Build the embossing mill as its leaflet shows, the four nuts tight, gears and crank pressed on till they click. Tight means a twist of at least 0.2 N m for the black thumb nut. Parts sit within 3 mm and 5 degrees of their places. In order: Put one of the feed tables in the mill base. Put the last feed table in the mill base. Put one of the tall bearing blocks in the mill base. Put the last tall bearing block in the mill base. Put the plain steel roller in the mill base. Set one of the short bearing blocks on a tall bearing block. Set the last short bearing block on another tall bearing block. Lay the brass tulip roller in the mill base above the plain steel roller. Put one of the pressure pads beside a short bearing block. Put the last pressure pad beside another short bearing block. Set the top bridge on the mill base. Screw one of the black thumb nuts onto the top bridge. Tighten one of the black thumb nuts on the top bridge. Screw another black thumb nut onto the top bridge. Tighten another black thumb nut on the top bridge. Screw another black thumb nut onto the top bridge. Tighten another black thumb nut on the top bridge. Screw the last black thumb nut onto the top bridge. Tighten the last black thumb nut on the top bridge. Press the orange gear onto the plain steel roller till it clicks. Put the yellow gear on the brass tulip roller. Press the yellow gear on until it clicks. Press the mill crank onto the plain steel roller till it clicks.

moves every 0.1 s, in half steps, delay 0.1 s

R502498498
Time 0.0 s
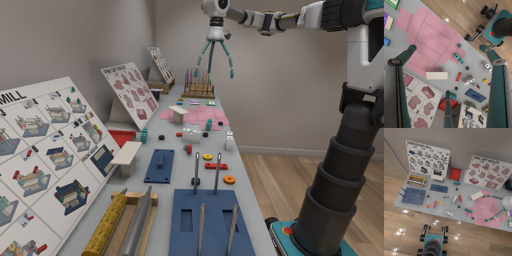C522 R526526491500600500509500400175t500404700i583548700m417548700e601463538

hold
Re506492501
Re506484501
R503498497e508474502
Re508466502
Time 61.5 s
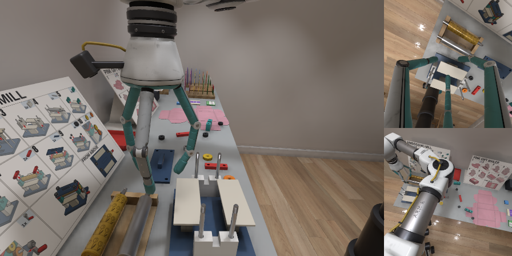C522 R488546317500600500500500600060t500463699i531518700m468518700e521459398

R469498511500390500500
R470496509499388502500
R470496509499388502500
R471498512499390502500
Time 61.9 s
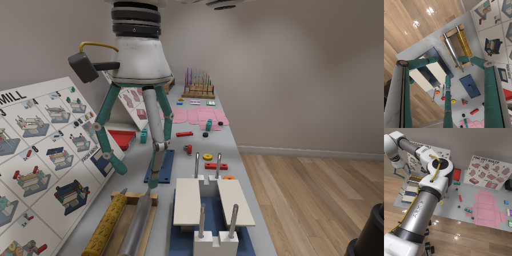C522 R483546319500600500443500582060t500463699i531518700m468518700e521459398

R471500512500390500500
R472510510500394500500
R473530508500400500500
R478562506500418500500
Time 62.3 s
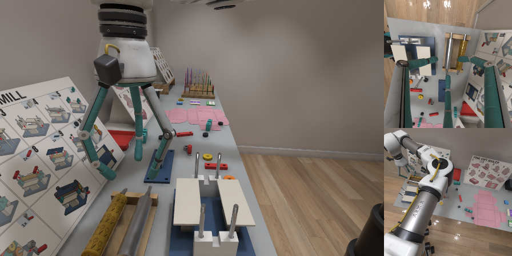C522 R478546321500600500407500537060t500463699i531518700m468518700e521458398

R485596506500442500500
R492610502499464502500
R499606502
R502580501
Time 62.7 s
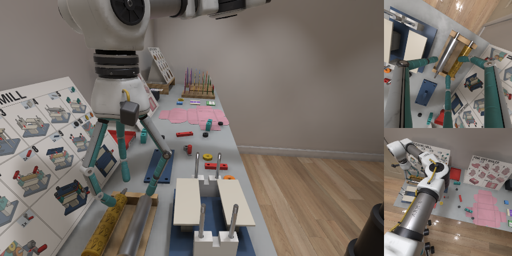C522 R475561321501600500400501506060t500463699i531518700m468518700e521464395

R503548499
hold
hold
hold
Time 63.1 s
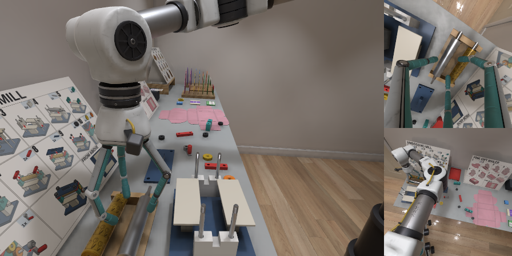C522 R475569321500600500400500504060t500463699i531518700m468518700e522469393

hold
hold
R504522502
R505546503
R505560503
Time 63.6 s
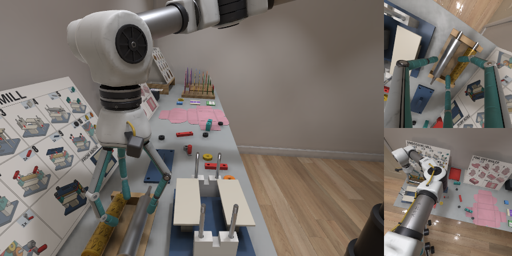C522 R475571322500600499400500504060t500463699i531518700m468518700e522470393

R504556500
R504538500502498501500
hold
hold
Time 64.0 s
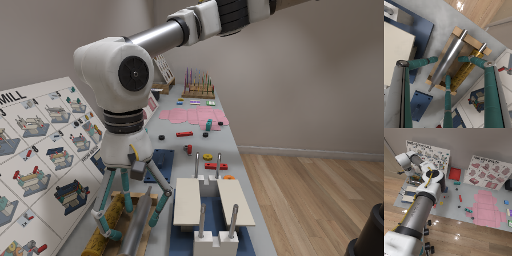C522 R476579322500600500400500503060t500463699i531518700m468518700e523474391

R503500499500500500500
hold
hold
Rt500512500i490494500m510494500
Rt500515500i486492500m514492500
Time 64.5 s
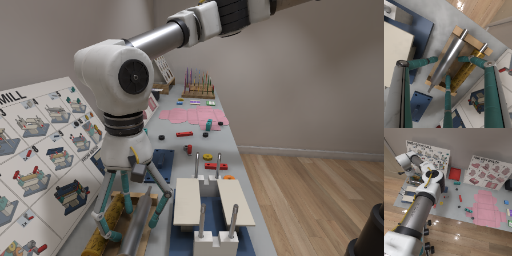C522 R475580322500600500400500503060t500463699i531518700m468518700e523475390

Rt500512500
Rt500508500i492495500m508495500
Rt500513499i491492499m510492499
Rt500517497i489489497m511489497
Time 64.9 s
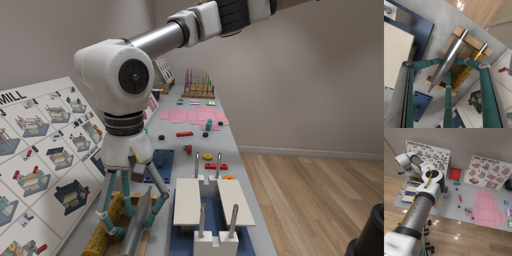C522 R476580322500600500400500503037t500473700i520514700m480513700e523475390

Rt500521496i489486496m512487496
Rt500525493i490484494m510484494
Rt500527492i491482493m509483493
Ri493481493m506482493
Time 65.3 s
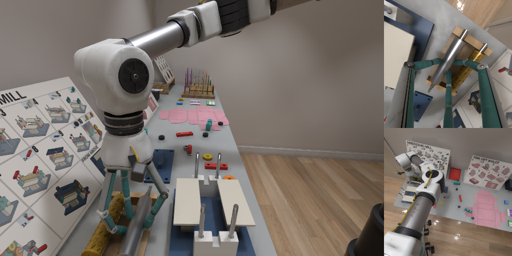C522 R476580322500600500400500503032t500473701i517512700m484512700e523475390

hold
hold
hold
hold
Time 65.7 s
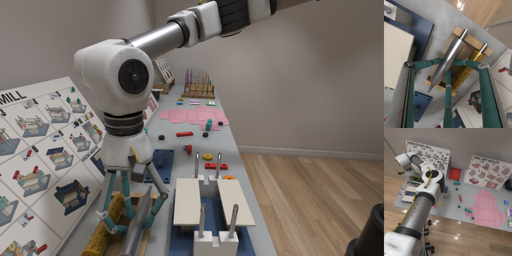C522 R476580322500600500400500503031t500473701i516511698m484511698e523475390

hold
hold
R501496498
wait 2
R501476498
R501456498
R501436498
R503424499
R503416499
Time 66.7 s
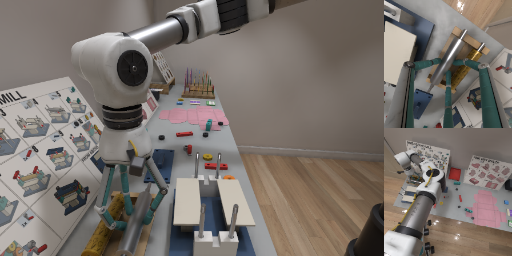C522 R475576322500600500400500503031t500473701i516511698m484511698e523473392

R503418499
R503416499
R504420500
R507420499
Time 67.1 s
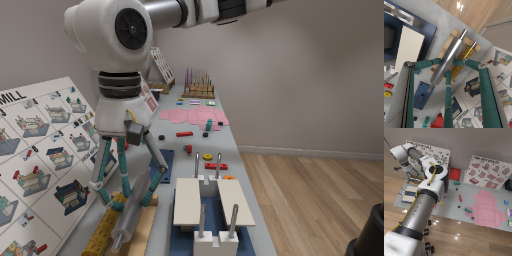C522 R475564322500600500400500503031t500473701i516511698m484511698e522467395

R510422499
R517424502
R528428504
R550432509500498500500e501466535
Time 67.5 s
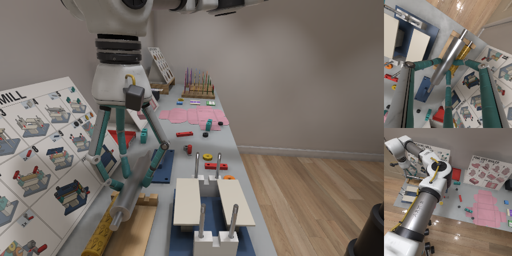C522 R476553322500600500400500503031t500473701i516511698m484511698e521462397

R575440513500496500500e505466546
R603454520500494500500e512478561
R625472525501494498500e517488566
R637496529501494498500e519498565
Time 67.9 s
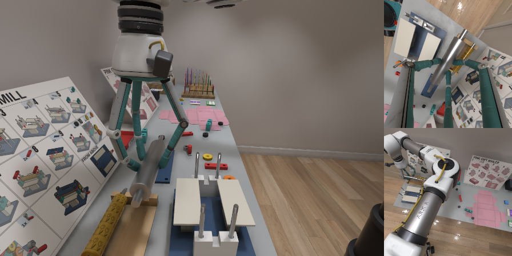C522 R485544324499600500400499502031t500473701i516511698m484511698e522456404

R635518528501494498500
R616554522501494498500
R589582517
R554592509
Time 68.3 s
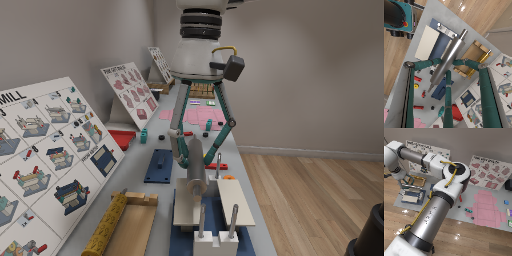C522 R505546328499600500400499498031t500473701i516511698m484511698e525457413

R529584505
R513554500
R507528499
hold
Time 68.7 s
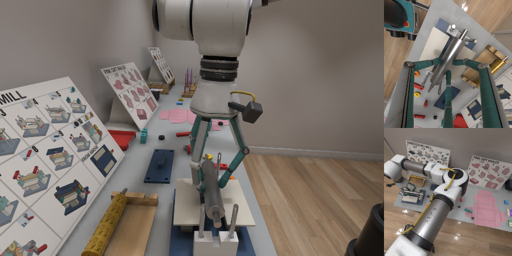C522 R512560329500600500400500497031t500473701i516511698m484511698e526463414

hold
hold
hold
R503500499
R503506499
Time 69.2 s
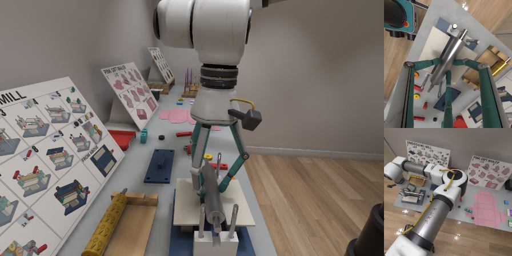C522 R512562329500600500400500497031t500473701i516511698m484511698e526464413

R502510501
R503510499
R504506500
R504504500
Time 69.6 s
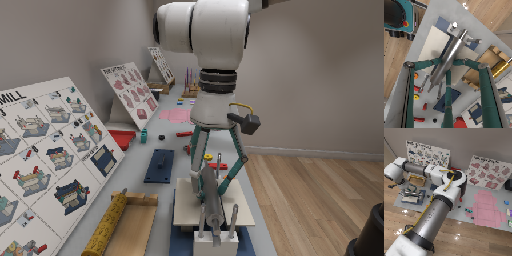C522 R512564329500600500400500497031t500473701i516511698m484511698e526465413

R503500499
hold
hold
hold
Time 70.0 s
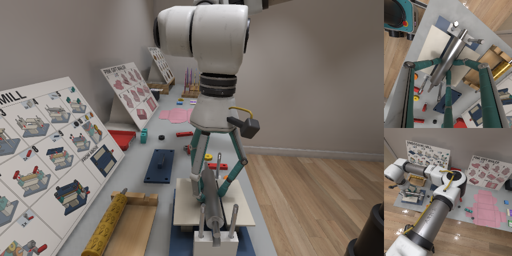C522 R512565330500600500400500497031t500473701i516511698m484511698e526466413

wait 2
Rt500503499i501499501m499499501
R504490497t500501500i500500501m500500501
R504484497t500499500i501500500m499500500
R503480499t500495500i503502500m497502500
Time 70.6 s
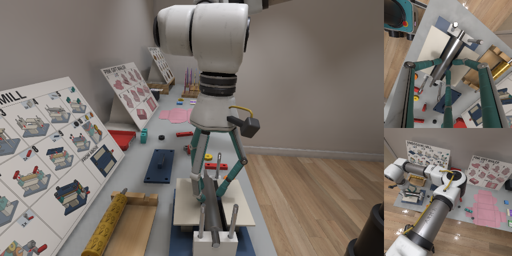C522 R512564329500600500400500497030t500475701i517511699m484511699e526466413

R502478501t500493499i509505500m491505500
R502476501t500493499i511505501m489505501
R504478500t500496499
R504482500
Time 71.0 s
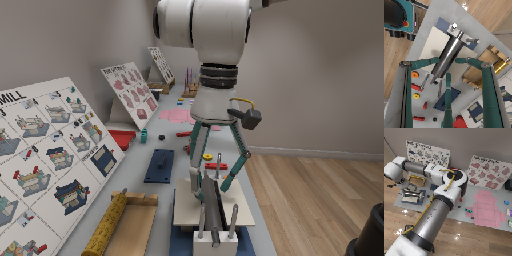C522 R512561329500600500400500497050t500466700i526516700m474516699e526464413

Ri502501500m498501500
Rt500501500
hold
hold
R502472501i499499500
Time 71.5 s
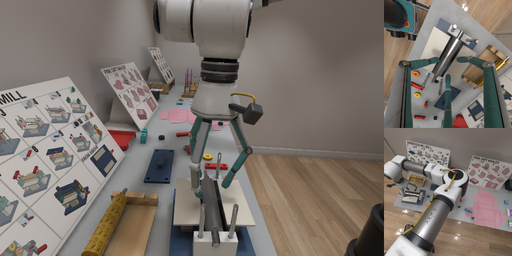C522 R512560329500600500400500497054t500467700i529517700m471517700e526464414

R503444506500504500500m501500500
R505416528500520500500
R510406558500540500500
R512420591500564500500
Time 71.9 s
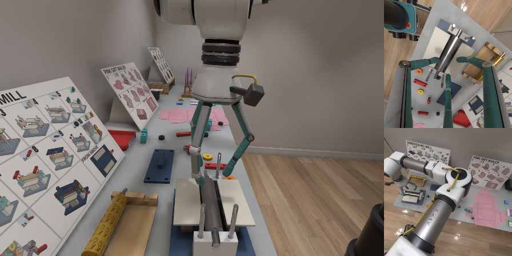C522 R512551332500600500400500503053t500467700i528516700m472517700e527461416

R514446617500582500500e557464613
R516472634500592500500
R516486638500598500500
R518494642501600498500
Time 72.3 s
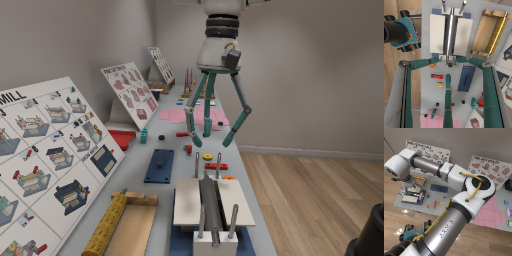C522 R514543350499600499410500544053t500467700i528516700m472517700e534455432

R518496642501602498500
R518498642501602498500
R516498643500602500500
R517498644500602500500
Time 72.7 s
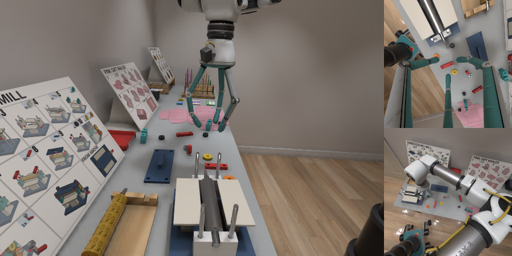C522 R517543372500600499447500585053t500467700i528516700m472517700e549453450

R517498644501602498500
R517496644503602499500
R517496644503602499500
R517496644502602501500
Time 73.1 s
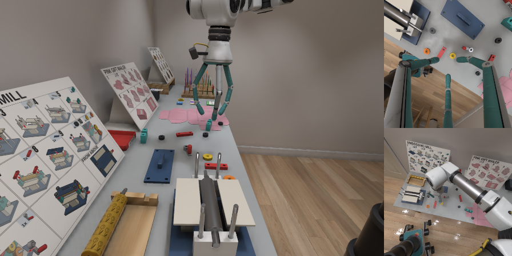C522 R519543395500600500500500600053t500467700i528516700m472517700e567449464

R517498644500600500500
R517498644500600500500e609476539
R516498643500600500500e602478530
R516496643500602500500e596484525
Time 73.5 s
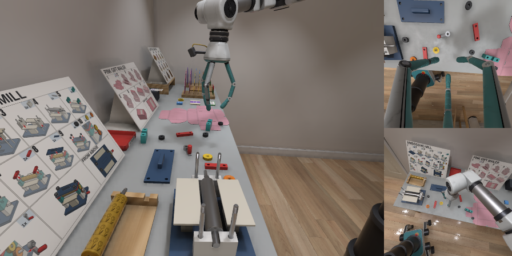C522 R521543418500600499553500585053t500467700i528516700m472517700e585444472

R517496644502602501500e590484519
R517496644502602501500e581486514
R517500644502602501500e568488509
R518504642501600498500e560488507
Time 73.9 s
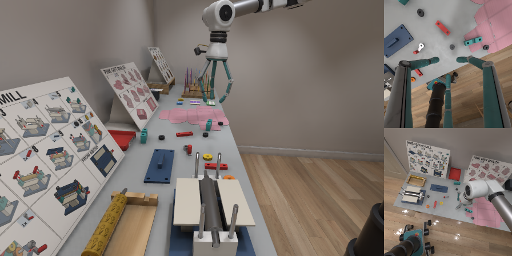C522 R524543441500600500590500544053t500467700i528516700m472517700e600442475

R518514639501598498500e541492504
R515542622500588500500e520498502
R511572602502572501500e496506500
R507602567502548501500e471518498
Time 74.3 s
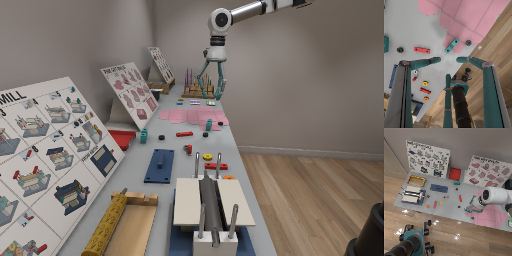C522 R526547462501600499600499494053t500467700i528516700m472517700e608440476

R504618539502528501500e450524496
R503612515e448522495
R503594506e453522495
R504560500e464514494
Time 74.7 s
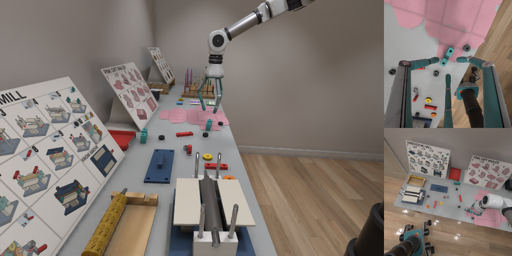C522 R527565469501600499597499477053t500467700i528516700m472517700e603443476

Re477510497
hold
R502500496
hold
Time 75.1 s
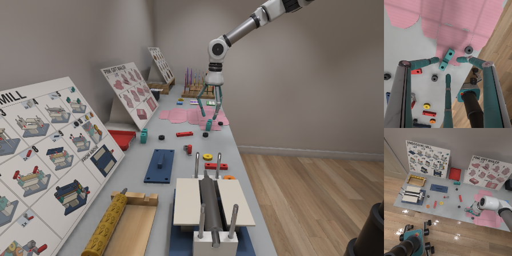C522 R527570469500600500597500477053t500467700i528516700m472517700e599444475

hold
hold
hold
R500496496
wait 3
R504512497
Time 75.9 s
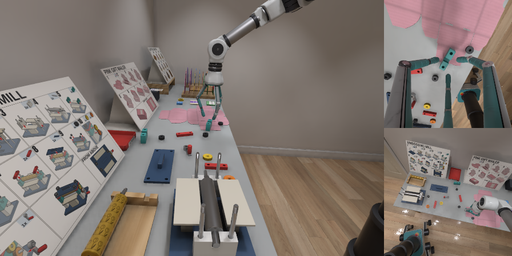C522 R527570469500600500597500477053t500467700i528516700m472517700e599444475

R503530499500498500500
R503546499
R503552499
R503548499
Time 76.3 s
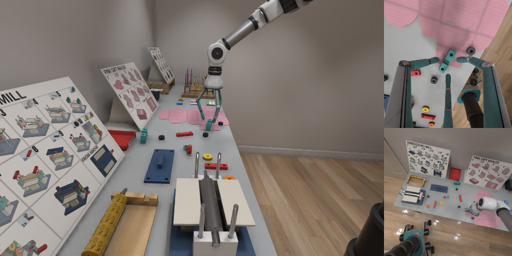C522 R527575469500600500597500478053t500467700i528516700m472517700e597445475

R503538499
hold
hold
hold
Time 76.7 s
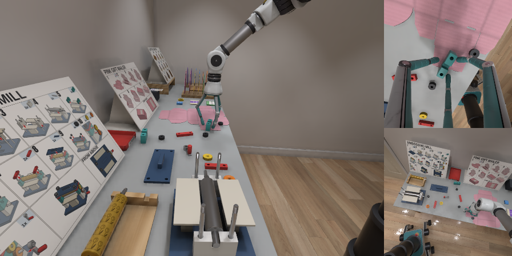C522 R527581469500600500598500478053t500467700i528516700m472517700e592446474

R504498497
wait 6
Rt500506500i494497500m505497500
Rt500512500i490494500m510494500
Rt500513500i489494500m510493500
